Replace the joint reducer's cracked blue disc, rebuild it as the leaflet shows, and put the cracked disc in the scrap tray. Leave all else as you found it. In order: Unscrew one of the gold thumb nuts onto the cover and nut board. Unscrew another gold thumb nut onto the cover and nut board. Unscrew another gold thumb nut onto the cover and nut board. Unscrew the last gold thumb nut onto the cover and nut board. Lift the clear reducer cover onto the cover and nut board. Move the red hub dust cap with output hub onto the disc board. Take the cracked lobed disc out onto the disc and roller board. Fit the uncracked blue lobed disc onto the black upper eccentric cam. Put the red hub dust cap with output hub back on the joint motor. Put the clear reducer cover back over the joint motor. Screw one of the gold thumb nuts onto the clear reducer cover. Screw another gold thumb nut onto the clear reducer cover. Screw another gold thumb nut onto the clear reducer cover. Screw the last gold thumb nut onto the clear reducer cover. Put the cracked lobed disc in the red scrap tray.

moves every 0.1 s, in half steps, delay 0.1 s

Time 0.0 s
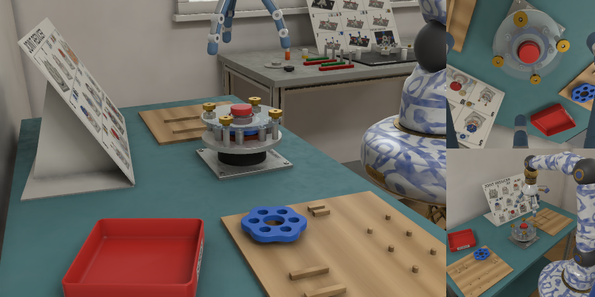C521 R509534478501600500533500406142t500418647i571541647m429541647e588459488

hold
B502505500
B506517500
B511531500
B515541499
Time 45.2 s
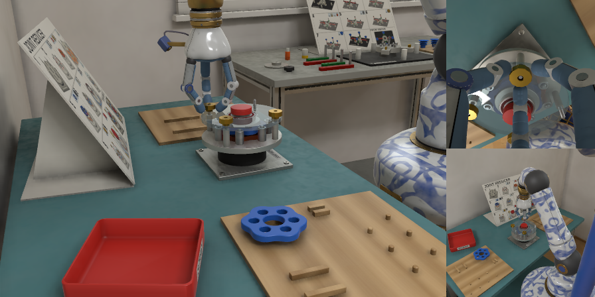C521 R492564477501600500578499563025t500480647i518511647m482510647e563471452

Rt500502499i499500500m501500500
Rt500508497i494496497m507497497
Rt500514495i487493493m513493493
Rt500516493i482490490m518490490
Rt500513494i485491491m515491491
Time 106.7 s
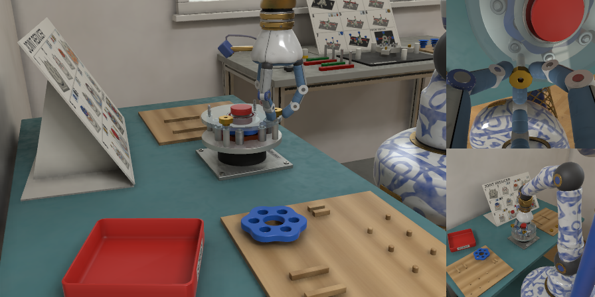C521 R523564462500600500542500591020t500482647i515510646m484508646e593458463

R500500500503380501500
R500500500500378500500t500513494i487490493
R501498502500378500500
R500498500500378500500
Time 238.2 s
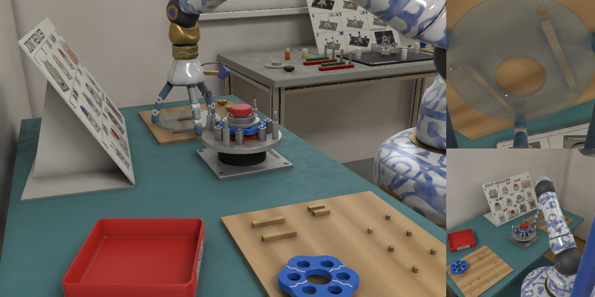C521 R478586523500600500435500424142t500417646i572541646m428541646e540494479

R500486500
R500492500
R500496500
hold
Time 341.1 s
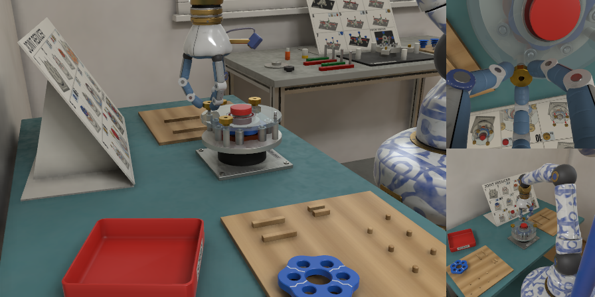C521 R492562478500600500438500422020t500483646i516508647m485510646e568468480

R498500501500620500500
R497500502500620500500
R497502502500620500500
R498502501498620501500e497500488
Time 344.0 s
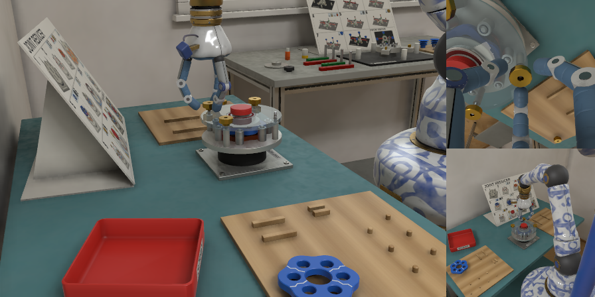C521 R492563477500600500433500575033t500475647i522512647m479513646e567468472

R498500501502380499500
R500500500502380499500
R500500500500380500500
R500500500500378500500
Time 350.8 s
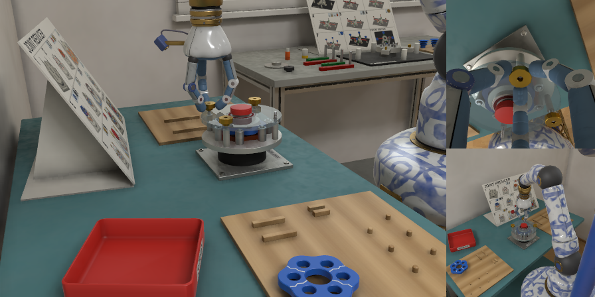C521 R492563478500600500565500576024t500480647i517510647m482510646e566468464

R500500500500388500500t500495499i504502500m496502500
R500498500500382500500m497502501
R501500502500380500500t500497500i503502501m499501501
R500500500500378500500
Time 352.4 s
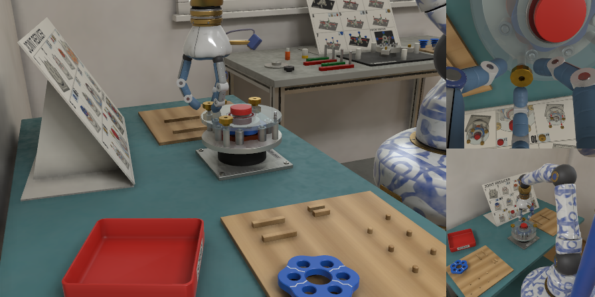C521 R492563478500600500462500407033t500475646i521512647m479512646e568469481

R500500500500380500500
R500500500501380502500
R500500500501380502500
R500500500502382499500
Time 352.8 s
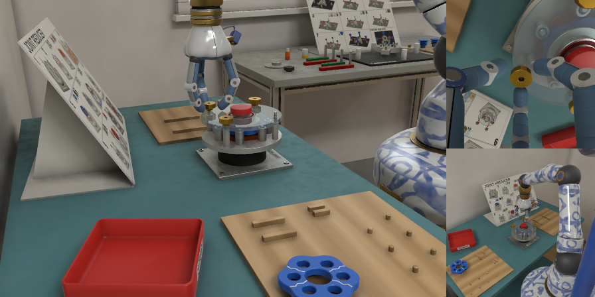C521 R492563478500600499549500413033t500475646i521512647m479512646e568470487

R500500500502382499500
R500500500500392500500
R500498500500432500500
R500500500500476500500
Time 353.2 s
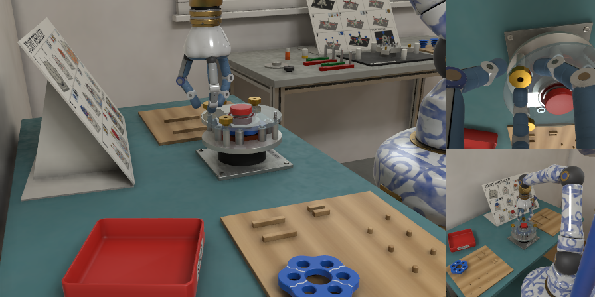C521 R492563478500600500598499480033t500475646i521512647m479512646e567472492

hold
hold
Rt500502500i497498500m502499500
Rt500505500i495497500m504498500
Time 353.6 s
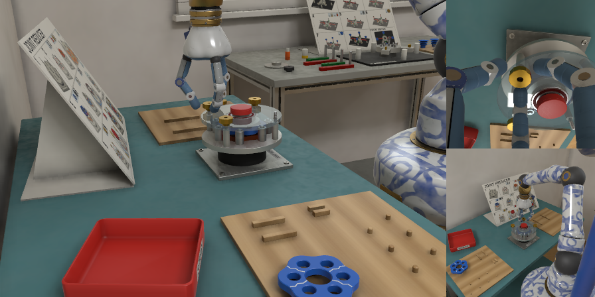C521 R492563478501600500600499491033t500475646i521512647m479512646e567473493

Rm504498500
Rt500505500i495497500m504498500
Rt500504500i495497500m504497500
Rt500502500i499499499m500500499
Rt500504498i494496496m506497497
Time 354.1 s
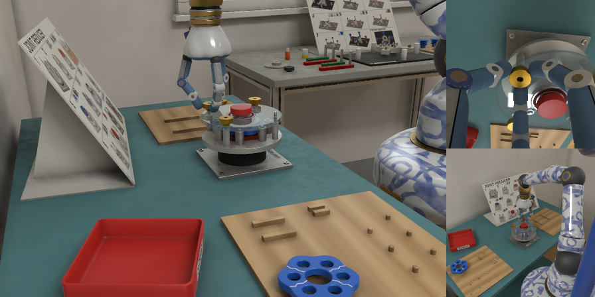C521 R492563478501600500600499490023t500480647i516509648m482510647e567473493

Rt500508496i488493493m512493494
R500500500500508500500t500510495i486492492m514492493
R500498500500550500500t500507497i489494495m511494495
R500498500500594500500
R500498500500614500500i488494494m511493494e502490477
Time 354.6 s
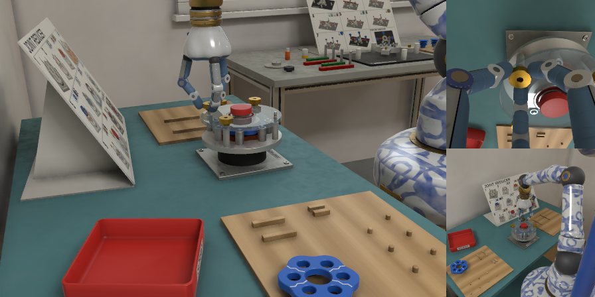C521 R492563478501600500597499475021t500482646i515508646m484510646e567472492

R500498500498620501500t500509496i486493493m512491494
R501498502498622501500t500510496i484493492m513490493
R500498500500620500500t500510495
R500498500500620500500m514490492
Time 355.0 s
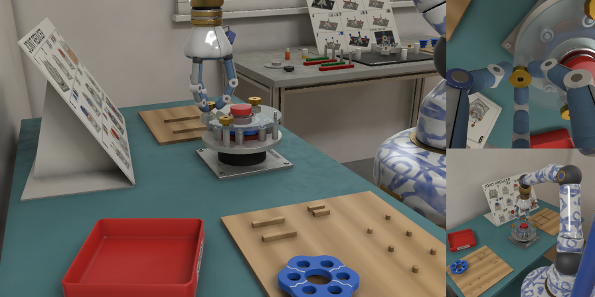C521 R492563478500600499543500410020t500482646i515508646m484510646e568470487

R500498500500620500500
R499498503499620498500
R499498503499620498500
R499498503500622500500
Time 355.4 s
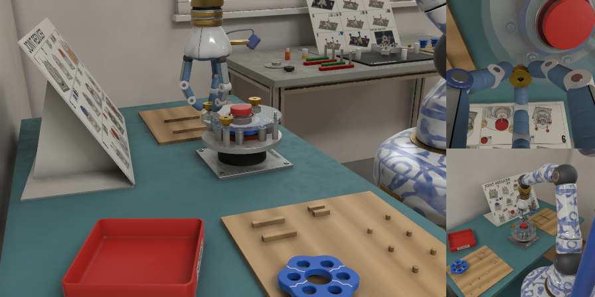C521 R492563477500600500457500410020t500482646i516509646m484510646e567469481

R500498500500622500500
R501498502500620500500
R499498503500620500500i483493491m512489492
R501498502500620500500e499500487
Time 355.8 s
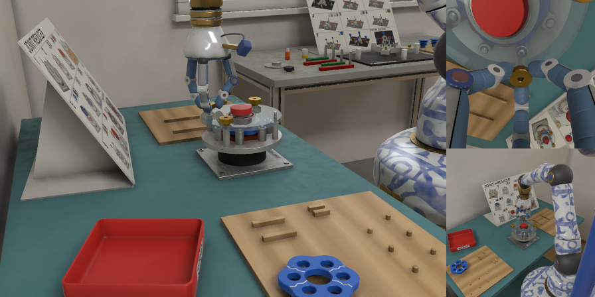C521 R492563477500600500402500478020t500482646i516508647m485510646e567468476

R501498502498622501500
R501498502498620501500
R501498502500620500500
R501498502500620500500
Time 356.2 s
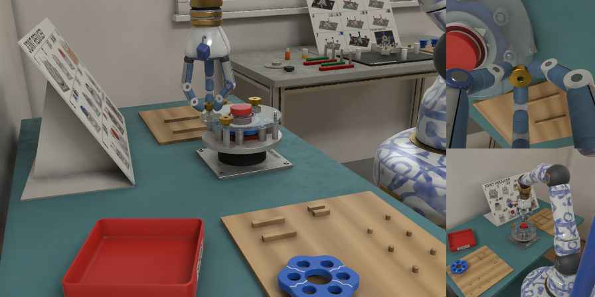C521 R492563477500600500422500562020t500482646i516508646m485509646e567468472

R501498502500620500500
R501498502500622500500
R500498500500620500500i483495491m512491493
R502498499500620500500
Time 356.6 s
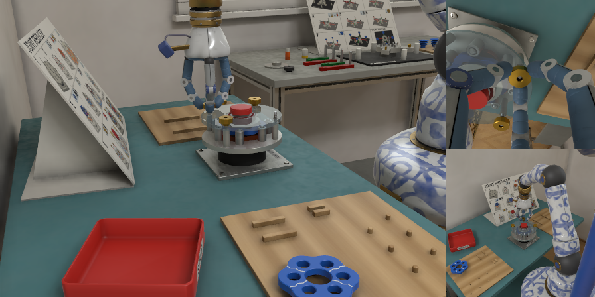C521 R492563478500600500500500600020t500481646i515508646m484509646e566468468

R502498499500610500500
R502498499500570500500i485494492
hold
R500498500500504500500
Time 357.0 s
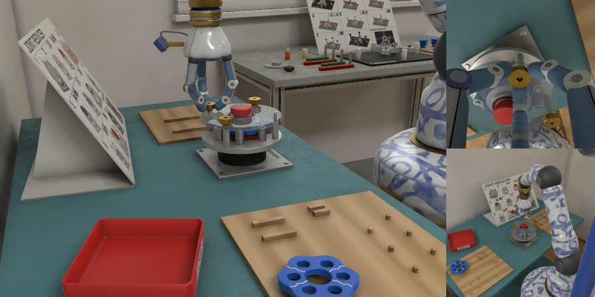C521 R492563478501600500568500574020t500481646i514509646m484508646e566469464

hold
Rt500508497i489495495m510494495
R500498500500498500500t500503499i496498499m504498499
Rt500499500i501500500m499500500
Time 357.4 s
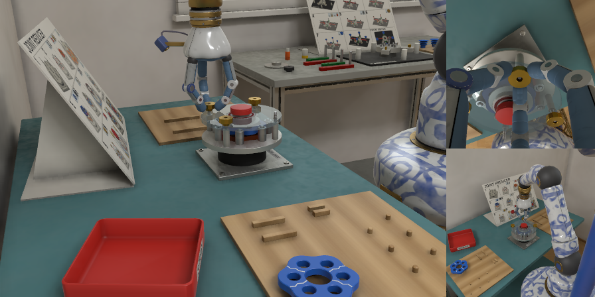C521 R492563478501600500569500572021t500481646i515509646m483509646e565469464

R502498499500496500500t500499500i501501500m499500500
R502500499500486500500t500498499i501501499m499500499
R500500500500448500500t500498499i501501499m498501499
R500500500500408500500t500497500i502502500m497502500
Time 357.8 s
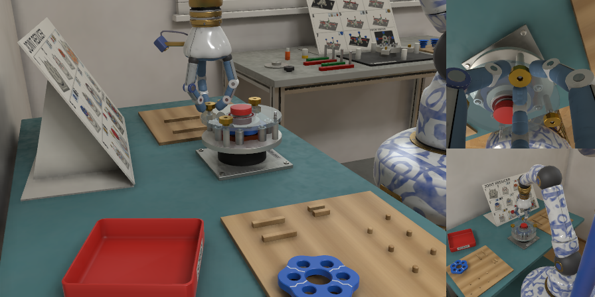C521 R492563478501600500562500579025t500479646i517510647m482509646e566468464

R500498500500386500500t500498500i502501499
R500498500500382500500i503502500e504498526
R501500502500380500500t500499500i503501500
R501500502500380500500t500499501
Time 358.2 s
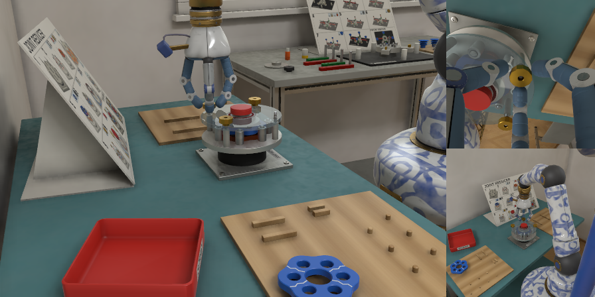C521 R492563478500600500483500599031t500477646i520512646m479511646e566468468

R500500500500378500500t500499501m499501501
R500500500500380500500
R500500500500378500500m499501500
R500500500500380500500
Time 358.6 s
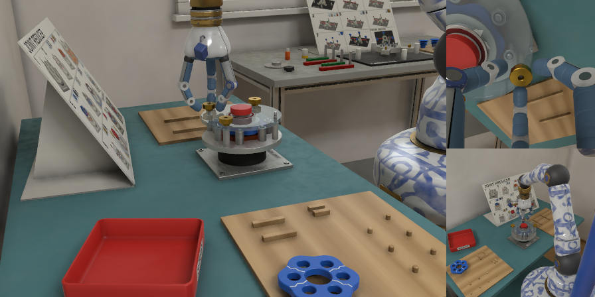C521 R492563478500600500412500548033t500475647i521512646m478512647e567468472

R500500500503380501500
R500500500503380501500
R500498500500380500500
R500500500499378498500e500504531
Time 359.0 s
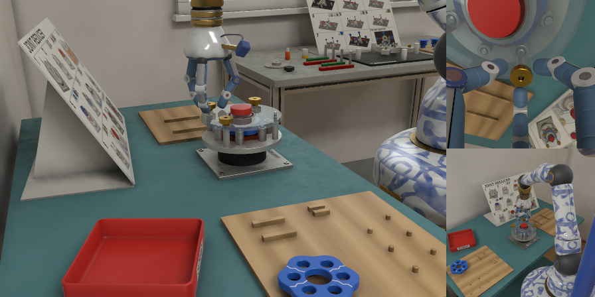C521 R492563478499600501408500462033t500475647i521512646m478512646e567468476

R500500500502380499500
R500500500500382500500
R500500500500378500500
R501500502500380500500
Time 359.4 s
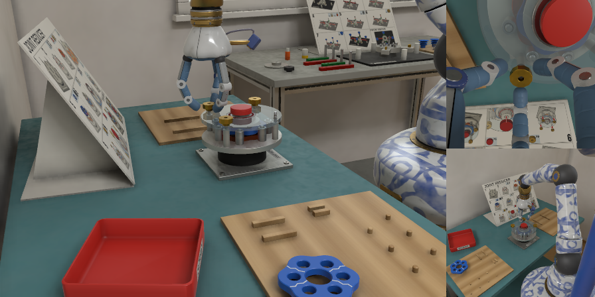C521 R492563478500600500472500404033t500475647i521512646m478512646e567469482

R500498500501380502500
R500498500501380502500
R500500500502380499500
R500500500502382499500
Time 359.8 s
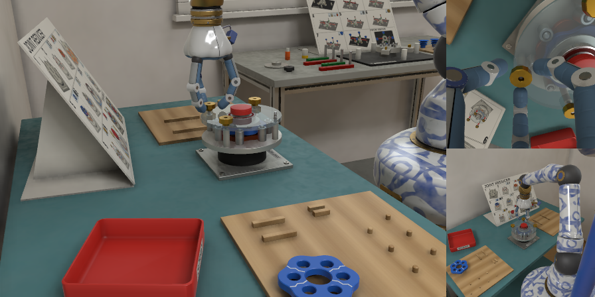C521 R492563478500600500558500419033t500475647i521512646m478512646e568470487

R500500500500382500500e500512535
R502500499500392500500
R500500500501434502500
R500500500500474500500
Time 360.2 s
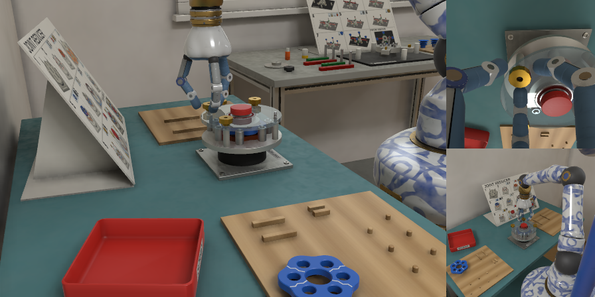C521 R492563478500600500599500486033t500475647i521512646m478512646e567473493

hold
hold
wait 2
Rt500505500i497498500m504498500
hold
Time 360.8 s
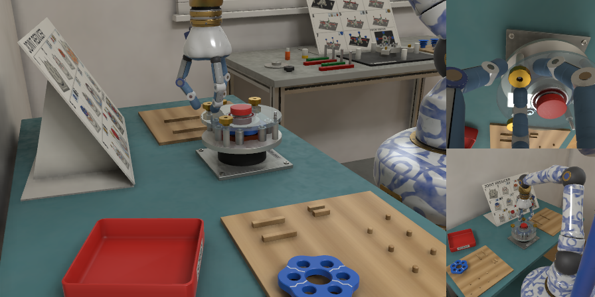C521 R492563478501600500600499491033t500475647i521512646m478512646e567473494

Rt500505500i496498500m504498500
Rt500505500i496498500m504498500
Rt500500499m504498500
Rt500499500i496498501m500500499
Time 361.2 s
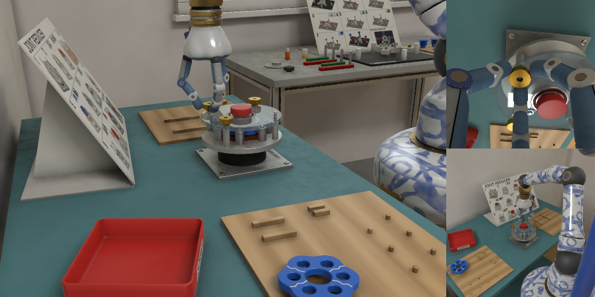C521 R492563478501600500600499491025t500480647i517510646m482511647e567473494

Rt500502499i499500500m502499499
Rt500508498i495497497m507496497
Rt500511496i491495494m512493495
Ri490494495
R500500500500526500500m511493495
R500500500500574500500i491495496
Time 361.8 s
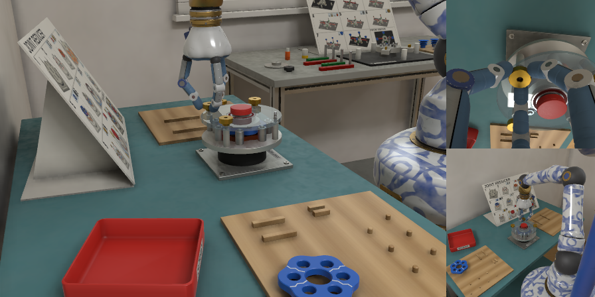C521 R492563478501600500599499488021t500482647i515508646m483510646e567473494

R500498500500608500500m510492495
R500498500498618501500t500510496i489495495m511490494
R500500500498620501500t500511495i487494493m513489493
R500500500500622500500t500512495i485493492m514488492
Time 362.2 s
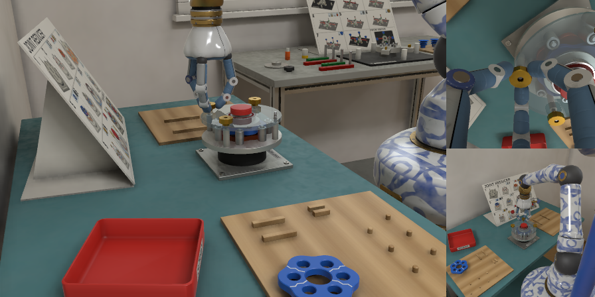C521 R492563478500600499563500422021t500482646i516508646m484511647e567471489

R500498500500620500500
R500500500500620500500i485494492
R498500501499622498500
R498498501499622498500
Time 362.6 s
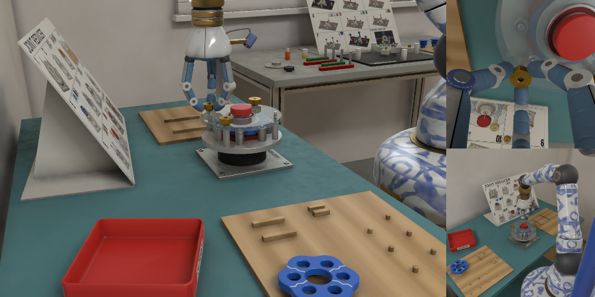C521 R493563478500600500478500402020t500483646i516508646m484511647e568469482

R498500501500620500500
R498500501500622500500e499498484
R498498501498620501500
R499500503498620501500
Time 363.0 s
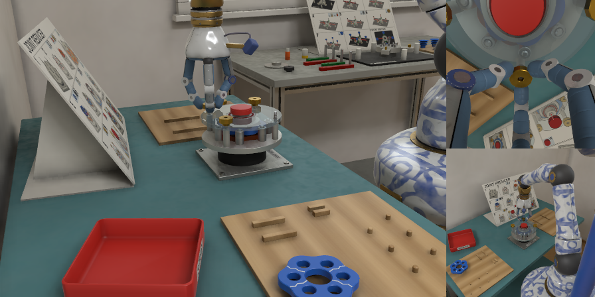C521 R492563477500600500410500457020t500483647i516508646m484510646e567468478

R499500503500620500500
R499500503500620500500
R499500503500620500500
R499500503500620500500
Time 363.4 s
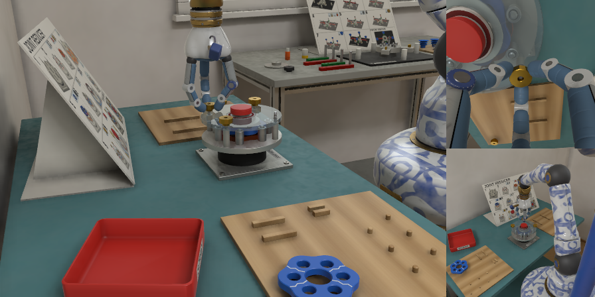C521 R492563477500600500410500543020t500482647i516508646m484510646e567468473

R499500503500620500500i483495491m512488492
R501500502498620501500
R501500502498620501500
R501500502500620500500t500512494i485494492m513489492
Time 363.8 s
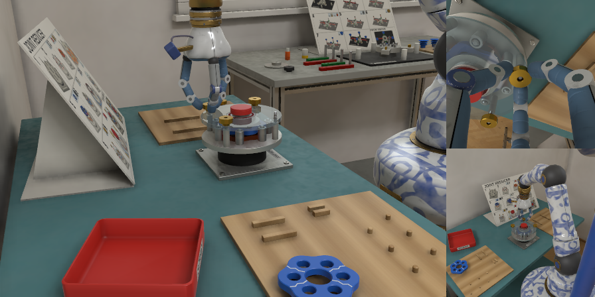C521 R492563477500600500478500598020t500482647i515509646m484509646e566468469

R501500502500620500500e499502487
R501500502500618500500
R503498501500592500500
R502498499500546500500
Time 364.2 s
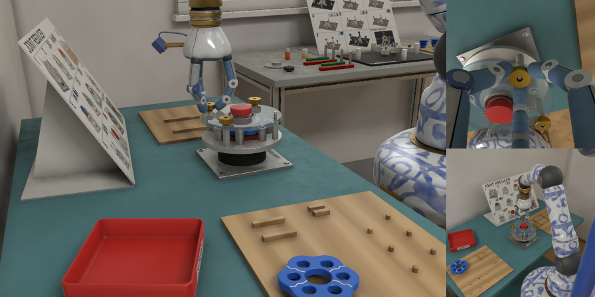C521 R492563478500600500560500580020t500482647i515509646m483509646e566468465

hold
hold
Rt500509496i489495495m511492495
R500500500500498500500t500503499i496498499m504497499
R500500500500496500500t500499500i500501500m499500500
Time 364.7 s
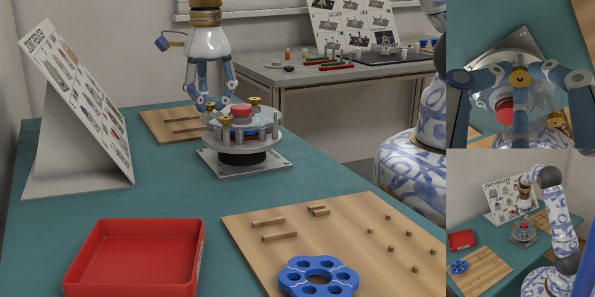C521 R492563478500600500569500572021t500482647i515509646m483509646e566469464

R502500499500486500500t500499500i501501500m499500500
R502500499500448500500t500498499i501501499m498500499
R500500500500408500500t500498499i502501499m498501499
R501498502502386499500t500496500i504502500m497502500
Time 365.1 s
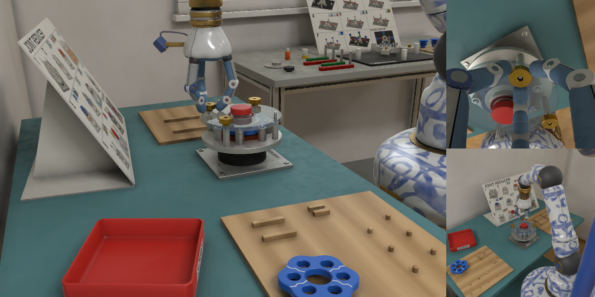C521 R492563477500600500555500583025t500480647i517510646m482510647e566468465

R500498500502382499500
R500500500500378500500
R500500500500378500500m499501500
R500500500500380500500t500499500
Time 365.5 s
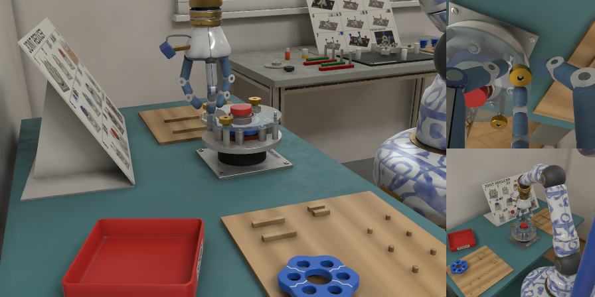C521 R492563478501600500472500596032t500476647i521512646m479512647e566468469

R500500500500380500500
R501500502500380500500
R500498500500380500500
R500498500500380500500e502502527
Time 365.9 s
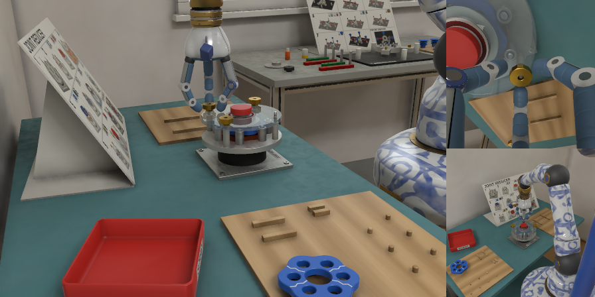C521 R492563478500600500408500538033t500475647i521512646m479512646e567468473

R500500500502380499500
R501500502502378499500
R500500500500380500500
R500500500500380500500
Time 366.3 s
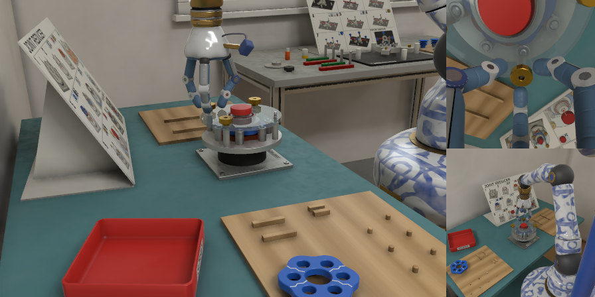C521 R492563478500600501413500451033t500475647i521512646m479512646e567469478

R500500500500380500500
R500500500500380500500
R500500500501378502500
R500498500501382502500
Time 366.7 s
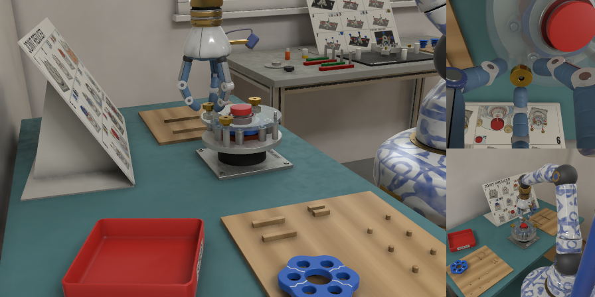C521 R492563478500600500484500401033t500475647i521512646m479512646e567469482

R500498500502380499500e498508532
R501500502502380499500
R500500500500380500500
R502500499500380500500
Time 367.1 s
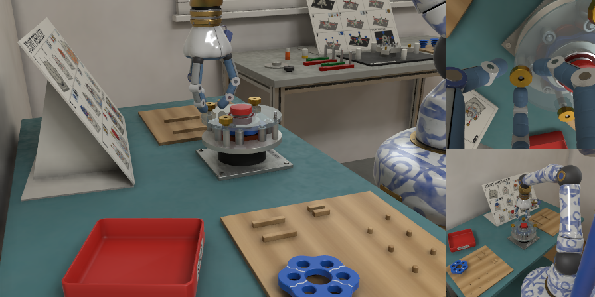C521 R492563478500600500566500425033t500475647i521512646m479512646e567471488

R500500500500392500500
R500500500500434500500
R500500500500476500500
hold
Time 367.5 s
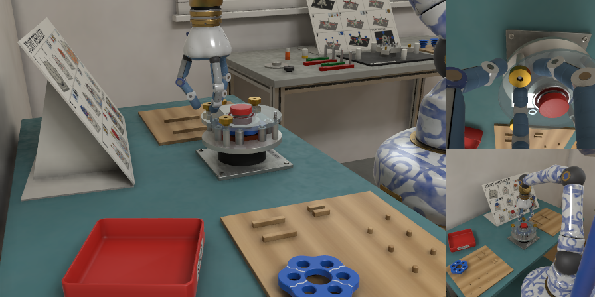C521 R492563478501600500599499489033t500475647i521512646m479512646e567473493

hold
Rt500503500i499499500m502499500
Rt500505500i497498500m504498500
Rt500505500
Rt500505500i496498500m504498500
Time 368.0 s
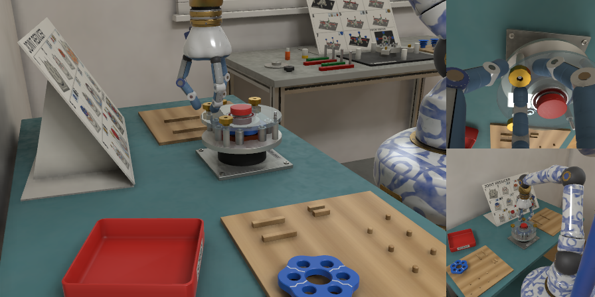C521 R492563478501600500600499491030t500478647i520511646m480511647e567473493

Rt500505500i496498500m504498500
Rt500500499m500499500
Rt500499499i496498500
Rt500506498i496498498m506496497
Rt500511496i491495495m512493494
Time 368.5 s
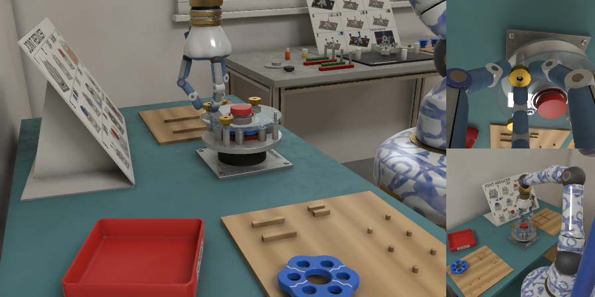C521 R492563478501600500600499490023t500480647i516509647m482510647e567473493

Rt500511496i491495495m512493494
R500498500500508500500
R500498500500550500500
R500500500500594500500
R500500500500616500500t500510496i490495495
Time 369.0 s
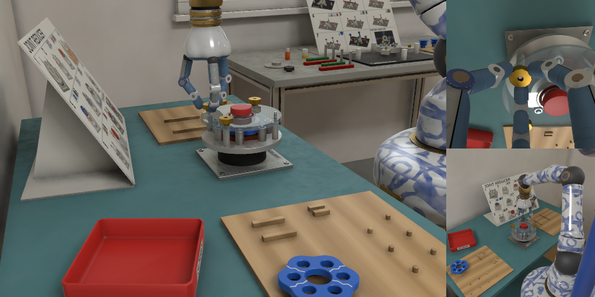C521 R492563478500600500594499466021t500482647i515508646m484510646e567472492

R500498500498620501500t500511495i489494494m513491493
R500498500498620501500t500512495i487493493m514490493
R500498500500620500500i486492492m514489492
R500500500500620500500
